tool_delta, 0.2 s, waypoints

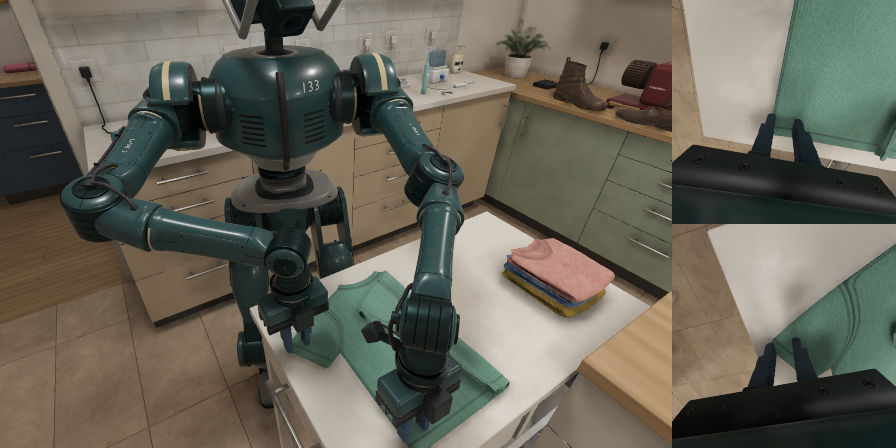R -72 566 439, 0 100 0, 86 0 51, 24. L 115 559 282, 3 100 -8, 86 2 50, 24. Base. Camera 1402, 0 57 82, 100 0 0

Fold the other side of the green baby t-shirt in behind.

R500500503 L500500504 B500500500
